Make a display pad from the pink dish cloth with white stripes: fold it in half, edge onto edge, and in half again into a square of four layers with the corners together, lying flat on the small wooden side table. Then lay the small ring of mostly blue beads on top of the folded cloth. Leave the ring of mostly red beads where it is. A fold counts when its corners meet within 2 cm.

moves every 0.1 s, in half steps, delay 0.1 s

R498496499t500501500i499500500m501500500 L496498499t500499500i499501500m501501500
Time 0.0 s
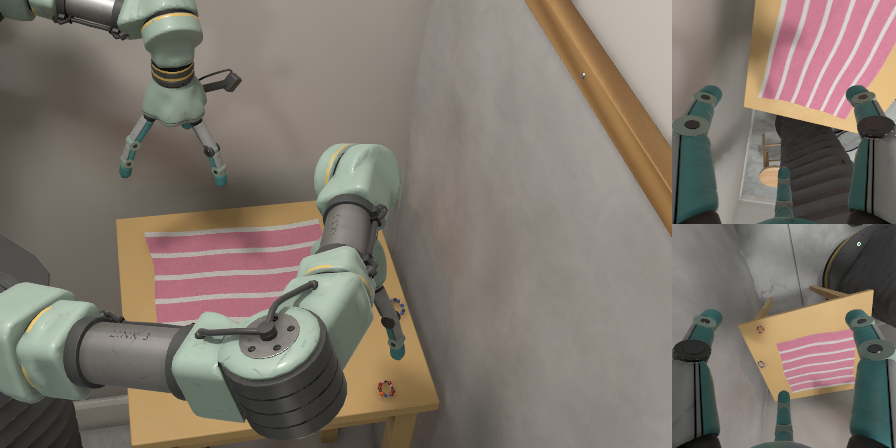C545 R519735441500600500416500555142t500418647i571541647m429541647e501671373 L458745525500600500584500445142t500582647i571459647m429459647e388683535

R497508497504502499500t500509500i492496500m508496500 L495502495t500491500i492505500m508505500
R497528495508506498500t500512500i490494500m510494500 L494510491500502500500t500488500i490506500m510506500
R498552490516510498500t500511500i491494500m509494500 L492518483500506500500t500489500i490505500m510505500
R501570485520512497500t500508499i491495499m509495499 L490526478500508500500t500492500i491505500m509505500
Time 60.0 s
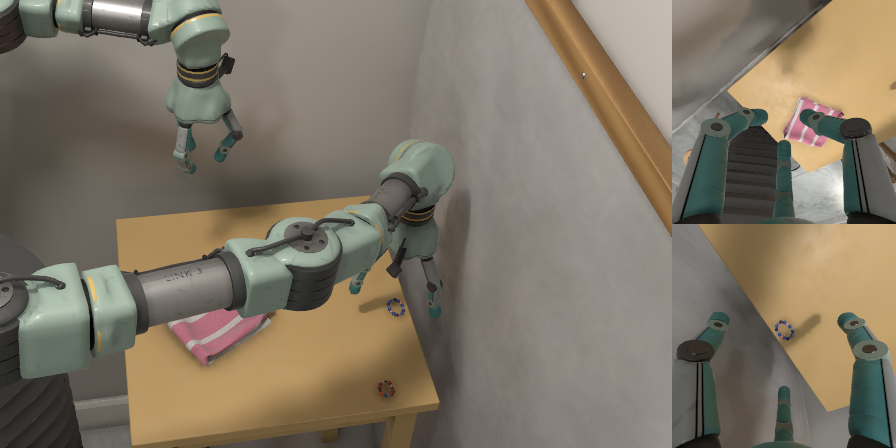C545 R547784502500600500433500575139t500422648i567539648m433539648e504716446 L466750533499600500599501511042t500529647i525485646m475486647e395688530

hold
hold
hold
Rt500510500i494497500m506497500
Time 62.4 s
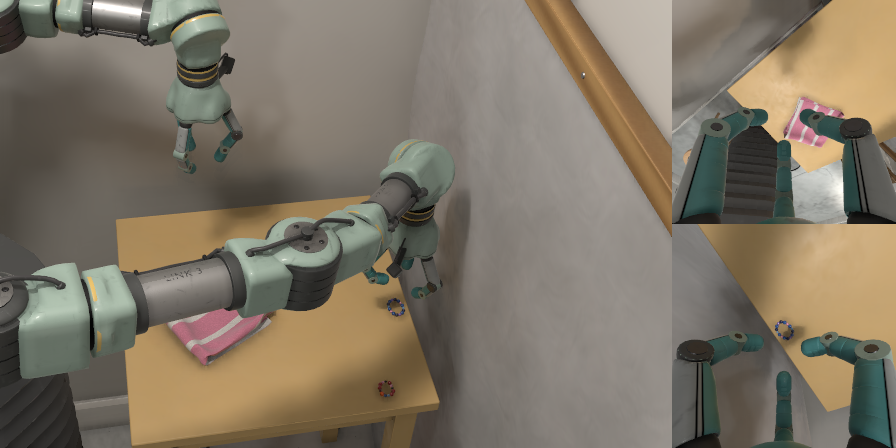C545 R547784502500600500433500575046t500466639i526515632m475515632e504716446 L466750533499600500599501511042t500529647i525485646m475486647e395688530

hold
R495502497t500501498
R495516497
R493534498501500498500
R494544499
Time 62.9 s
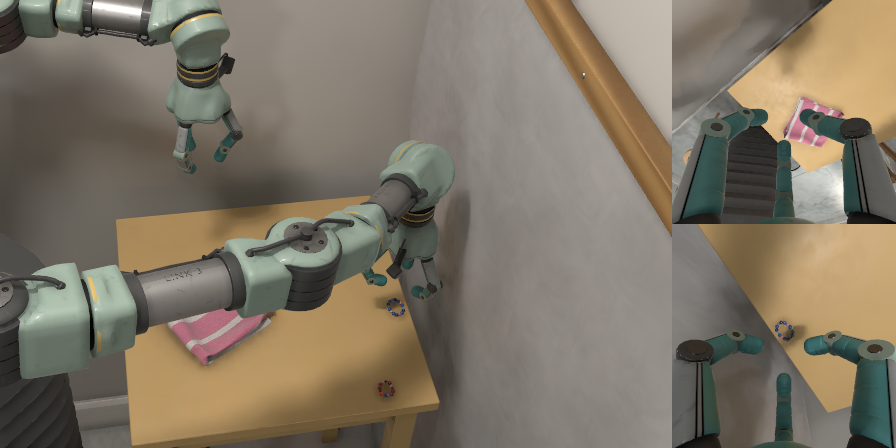C545 R547785502500600500433500575048t500468634i528516633m472516633e504716446 L466750533499600500599501511042t500529647i525485646m475486647e395688530

R494548499503500497500
R496548499
R495546497
R495542497
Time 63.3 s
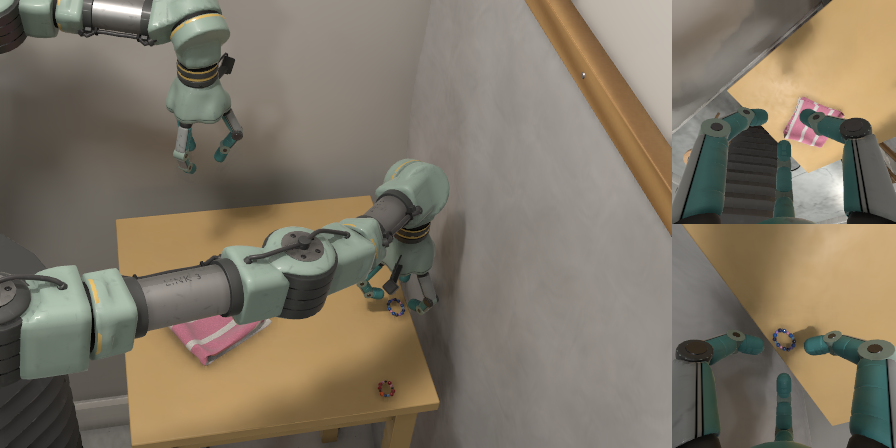C545 R547794502501600501433500575048t500468633i528516633m472516633e503722447 L466750533499600500599501511042t500529647i525485646m475486647e395688530

R493534498
R493518498
hold
hold
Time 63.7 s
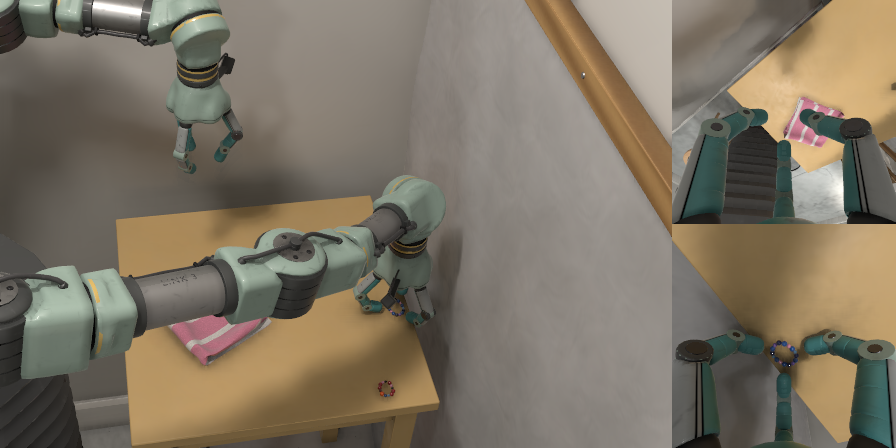C545 R547801503501600501433500575048t500468633i528516633m472516633e500726451 L466750533499600500599501511042t500529647i525485646m475486647e395688530

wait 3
R493494496
hold
hold
R493494496t500502499i498499500m502499500
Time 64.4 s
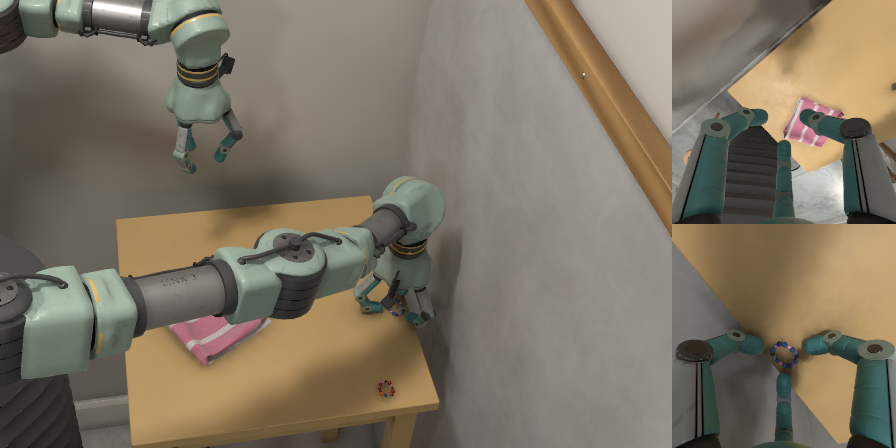C545 R547801503501600501433500575048t500468633i528516633m472516633e500726450 L466750533499600500599501511042t500529647i525485646m475486647e395688530

Rt500504499i496497500m505497500
hold
Ri495497500m504498500
Rt500502500i495498500m504498500
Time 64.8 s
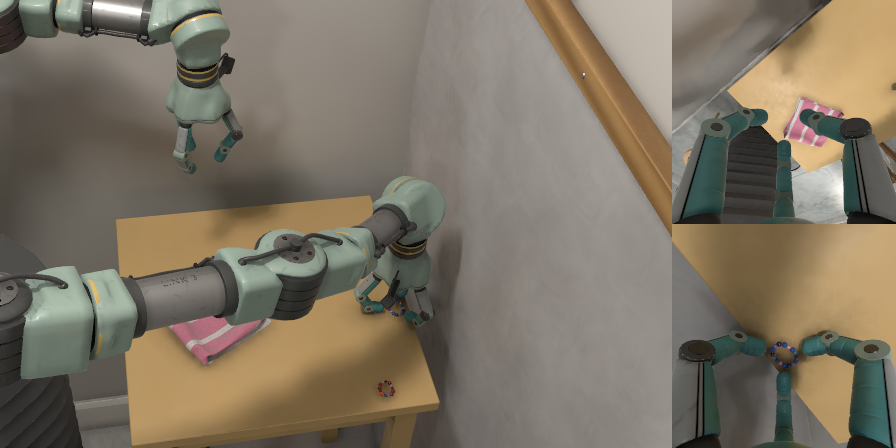C545 R547801502501600501433500575041t500471633i525514633m476514633e500726450 L466750533499600500599501511042t500529647i525485646m475486647e395688530

Rt500506500i495498500m504498500
Ri495497500m504497500
Ri496497500m504497500
Rt500503500i496497500m504497500
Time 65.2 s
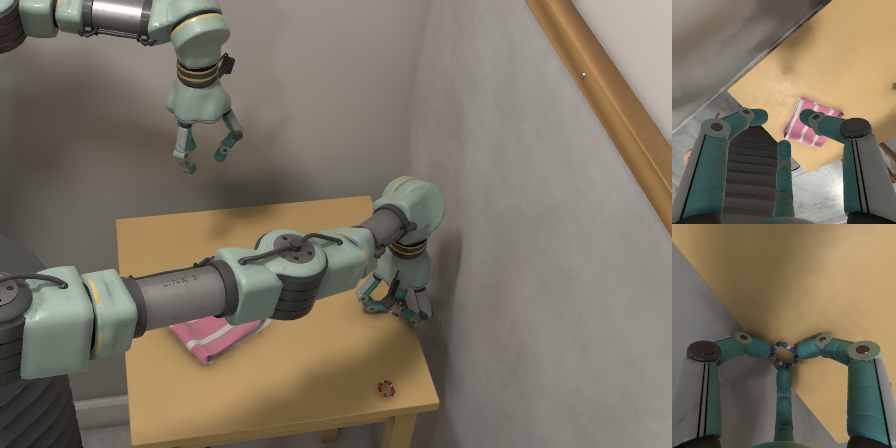C545 R547801502501600501433500575030t500476632i520512633m480512633e500726450 L466750533499600500599501511042t500529647i525485646m475486647e395688530

Rt500500501i495497500m502499500
Rt500500499i497499498m503499498
Rt500502497i495498496m505498496
R495498495t500502498i497499497m504499497
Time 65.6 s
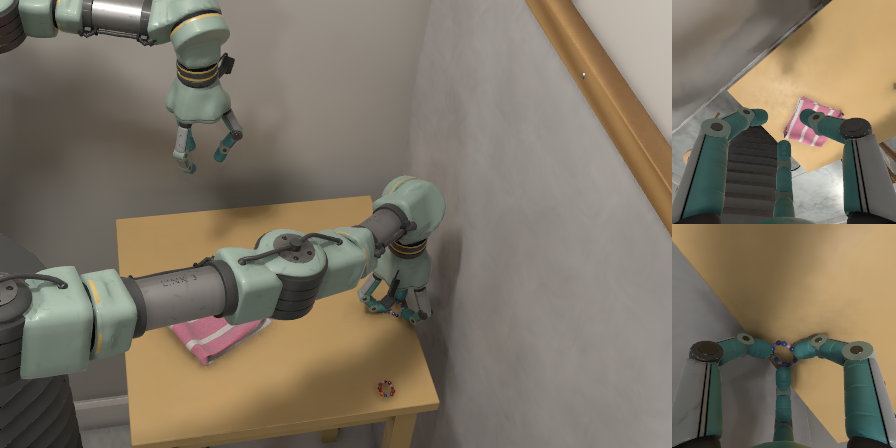C545 R547801503501600501433500575027t500477633i517510634m481510633e500725450 L466750533499600500599501511042t500529647i525485646m475486647e395688530

Rt500502499
hold
R493498496
hold
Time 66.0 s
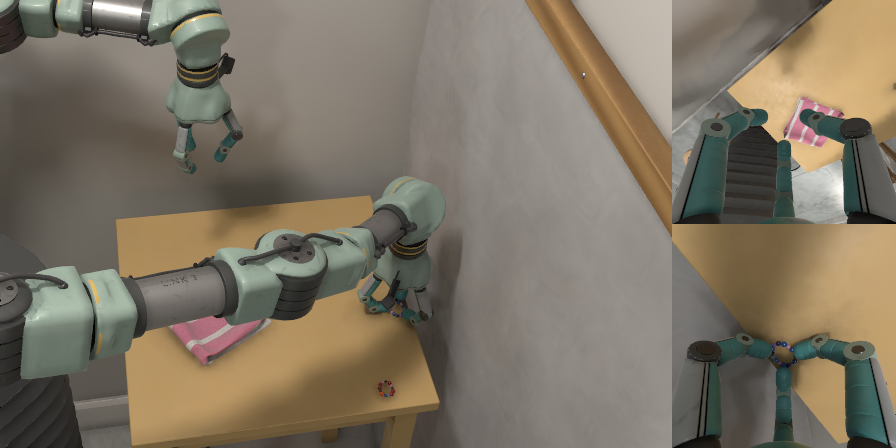C545 R547801502501600501433500575027t500477632i518510633m481510632e500726450 L466750533499600500599501511042t500529647i525485646m475486647e395688530

hold
Rt500502499m504498498
Ri496498498m505498498
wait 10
R493490496
R493480496
R495468497
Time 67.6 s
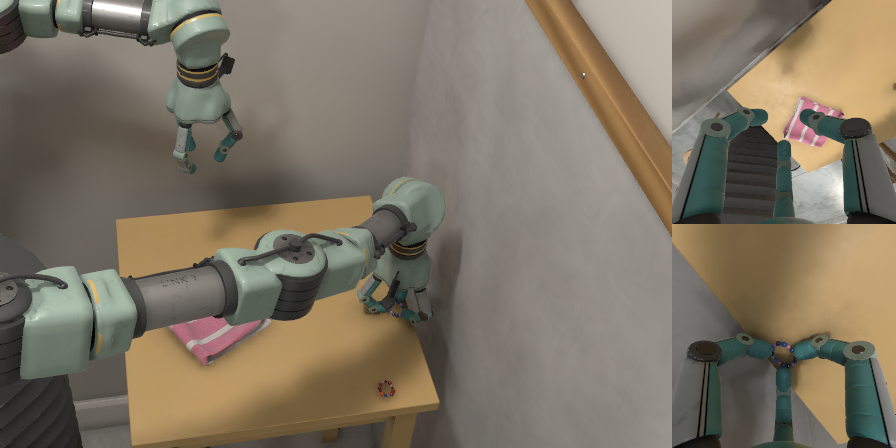C545 R547801502501600501433500575027t500477632i518510632m481510632e500726450 L466750533499600500599501511042t500529647i525485646m475486647e395688530

R493458498
R479446497
R460438495
R436442491t500503498m504497497
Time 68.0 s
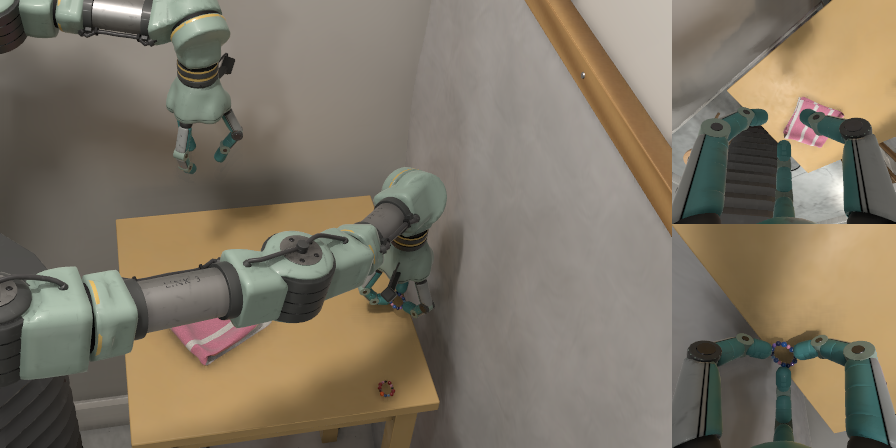C545 R546795502501600501433500575027t500477632i518510632m481510633e503722446 L466750533499600500599501511042t500529647i525485646m475486647e395688530

R415454490
R402472487
R396488486499500502500
R394498487
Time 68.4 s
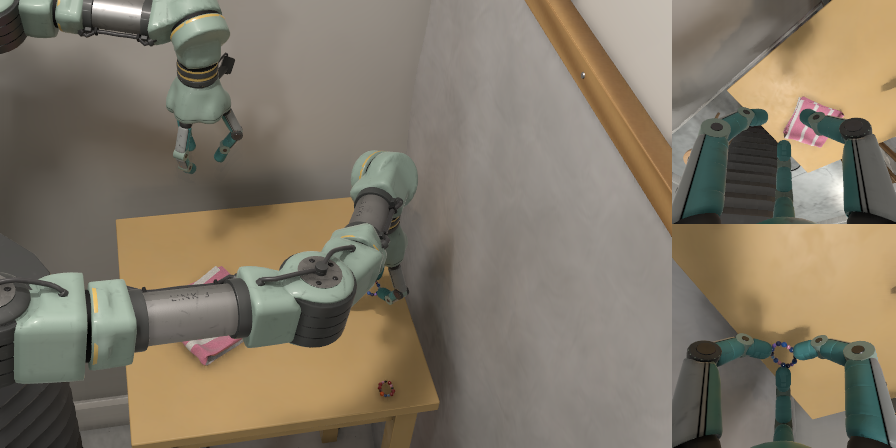C545 R533787501502600502433500575027t500477632i517510632m481510633e509718433 L466750533499600500599501511042t500529647i525485646m475486647e395688530

R392500489 L496498499
R392500489
R394500489
R394500489
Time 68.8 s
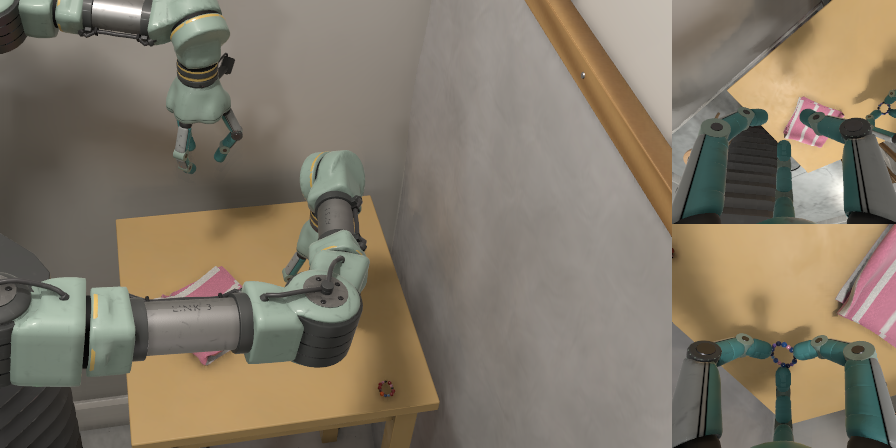C545 R515787499501600501434500575027t500477632i517510632m481510633e510720428 L466750533499600500599501511042t500529647i525485646m475486647e395688530

R396498488
R394498489498500500500
R394500489
R394504489
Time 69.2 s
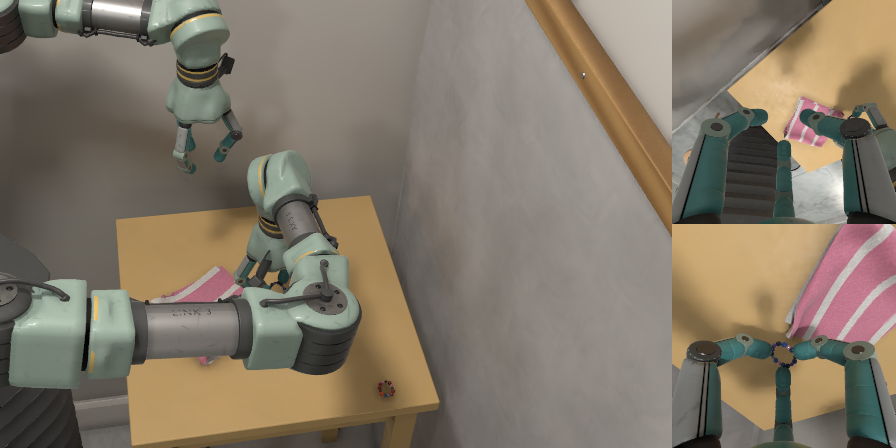C545 R496787497501600501434500575027t500477632i517510632m481510633e510722427 L466750533499600500599501511042t500529647i525485646m475486647e395688530

R398510488499498502500
R415532490
R434554491
R459560493
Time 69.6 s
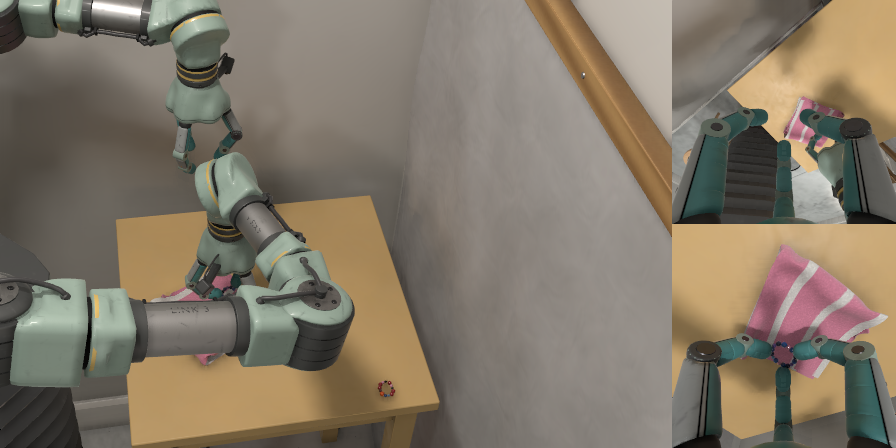C545 R478790495501600500433500574027t500477632i517510632m481510633e508726431 L466750533499600500599501511042t500529647i525485646m475486647e395688530

R474548496
R487528499
R494510499
Ri497497499m505497497
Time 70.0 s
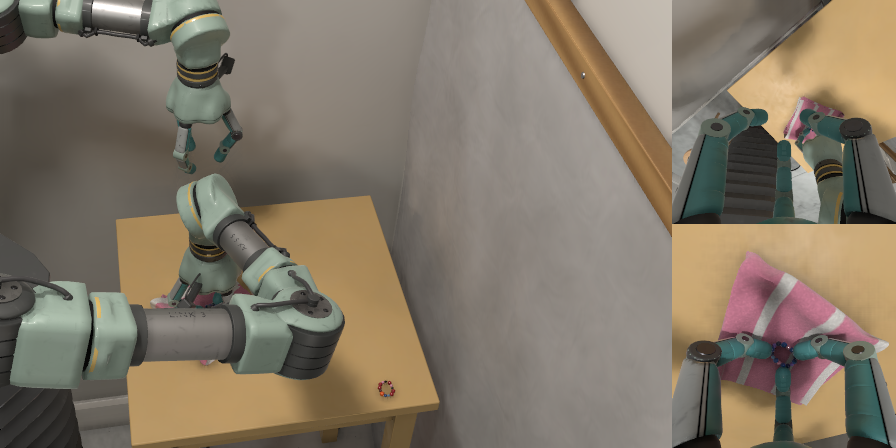C545 R473800494500600500433500574027t500477632i517510632m481510633e505733433 L466750533499600500599501511042t500529647i525485646m475486647e395688530

hold
hold
hold
hold
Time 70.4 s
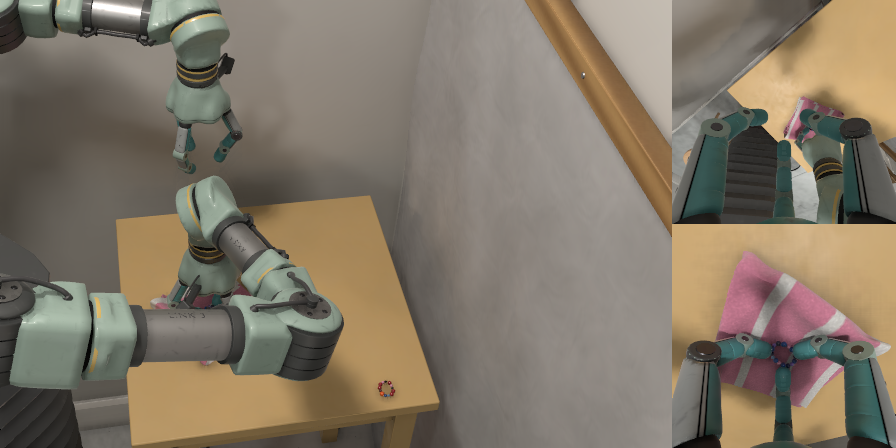C545 R473800494500600500433500574027t500476632i517509633m481510632e505733432 L466750533499600500599501511042t500529647i525485646m475486647e395688530

R500498502
R502498501
R500498502
hold
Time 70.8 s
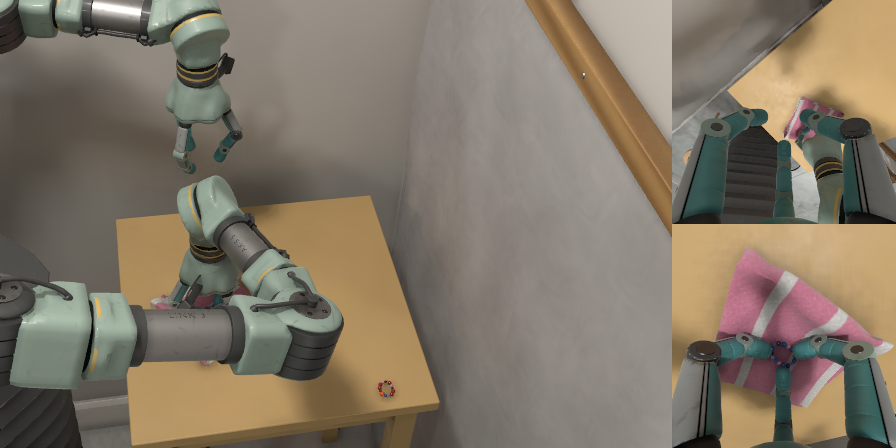C545 R473800494500600500433500574027t500476632i517509633m481510632e505733433 L466750533499600500599501511042t500529647i525485646m475486647e395688530

R498498500
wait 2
R498494499t500501500i498499499m503498499
R498492499t500499500i499500500m501500500
Rt500498500i501501500m499501500
Rt500497500i503502500m497502500
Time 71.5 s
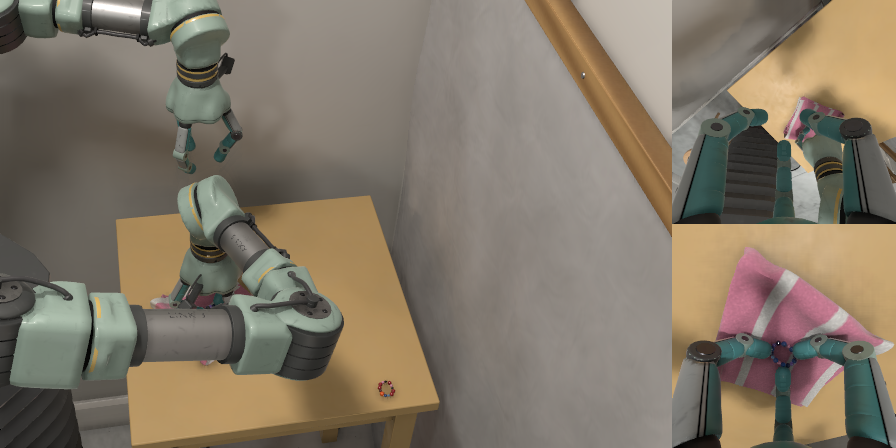C545 R473800494500600500433500574027t500476632i518509633m481510633e505733433 L466750533499600500599501511042t500529647i525485646m475486647e395688530

Rt500495500i506504500m495503500
R498494500t500497500i506504500m495503500
R498478499
R500454498
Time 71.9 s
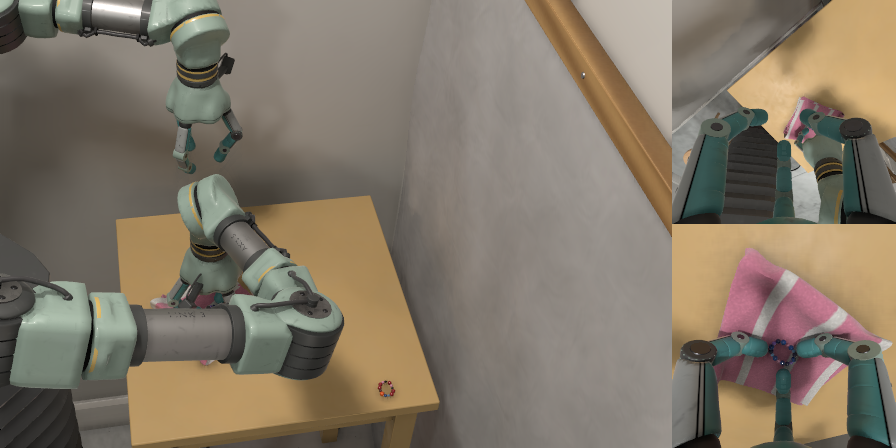C545 R473799494500600500433500574037t500472632i522512633m477512633e505733433 L466750533499600500599501511042t500529647i525485646m475486647e395688530

R505426495m500501500
R516406488
R537404473
R558410457500498500500
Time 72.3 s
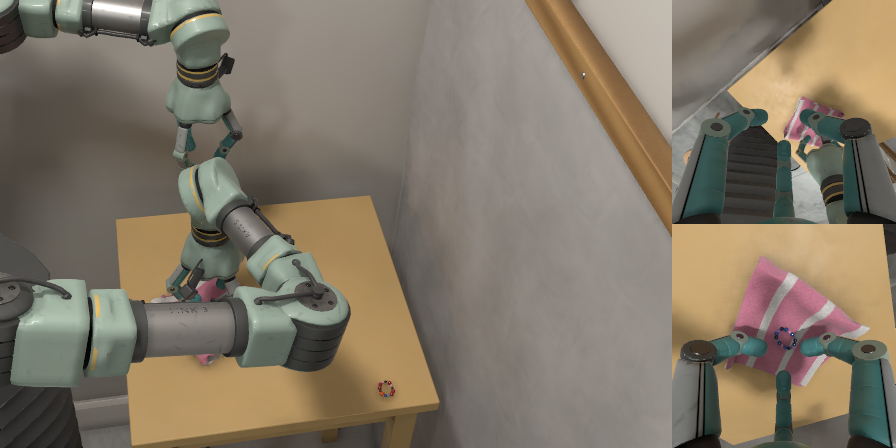C545 R474789494500600500433500574040t500472632i524514633m476514633e508726432 L466750533499600500599501511042t500529647i525485646m475486647e395688530

R576422447500496500500
R583428443500494500500
R585432442
R585432442498494500500
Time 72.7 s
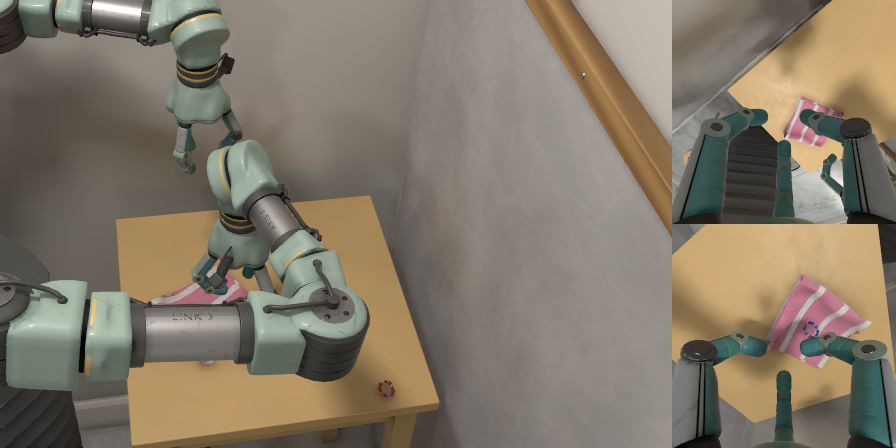C545 R487774485500600500431500573040t500472632i524514633m476514633e512716419 L466750533499600500599501511042t500529647i525485646m475486647e395688530

R585430442
R585430442500494500500
R583432443
R576438447500496498500
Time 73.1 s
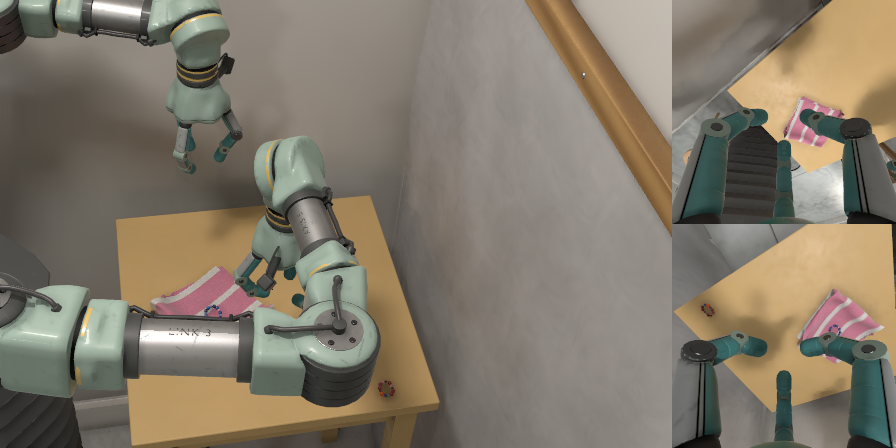C545 R503762475500600500429500571040t500472632i524514633m476514633e514707405 L466750533499600500599501511042t500529647i525485646m475486647e395688530

R563448456
R545460466500496498500
R526476481
hold
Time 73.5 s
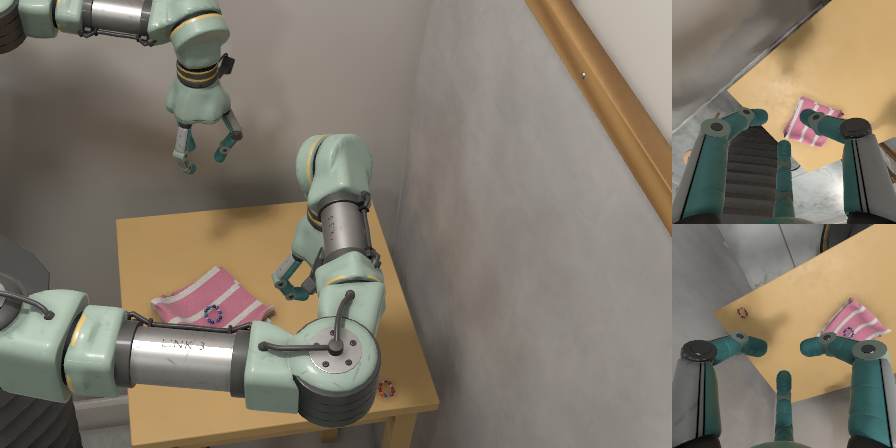C545 R515752466500600500428500569040t500472632i524514633m476514633e513702396 L466750533499600500599501511042t500529647i525485646m475486647e395688530

hold
hold
hold
R496496499
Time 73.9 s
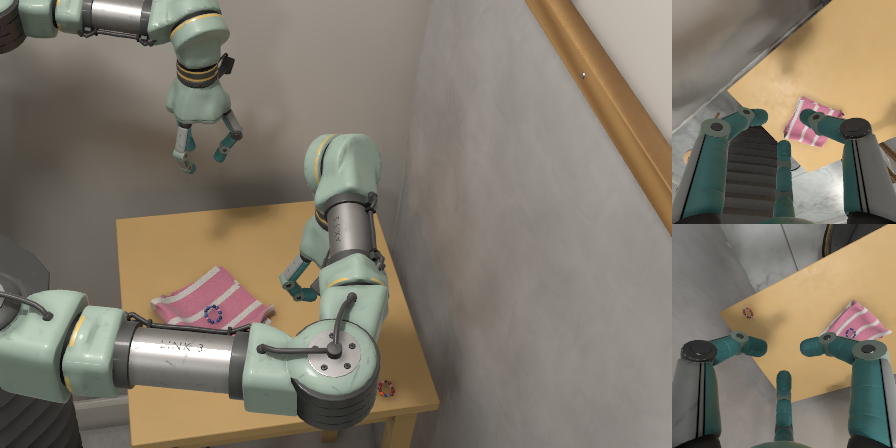C545 R517751465500600500427500569040t500472632i524514633m476514633e513702395 L466750533499600500599501511042t500529647i525485646m475486647e395688530

hold
R496496499
R496496499
hold
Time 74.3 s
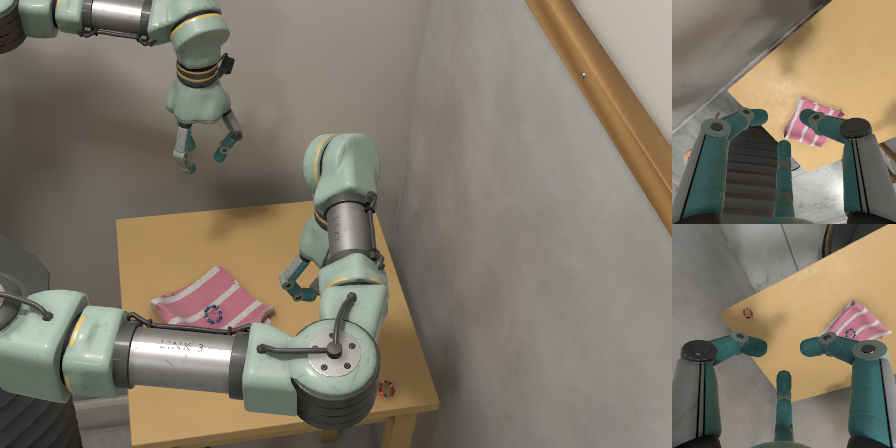C545 R517751465500600500427500568040t500472632i524514633m476514633e513702395 L466750533499600500599501511042t500529647i525485646m475486647e395688530

hold
hold
hold
hold
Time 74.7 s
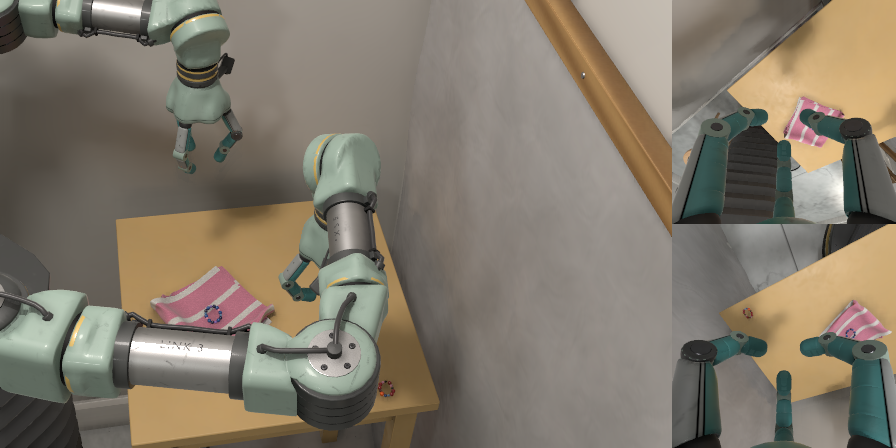C545 R517751465500600500427500568040t500472632i524514633m476514633e513702395 L466750533499600500599501511042t500529647i525485646m475486647e395688530

done
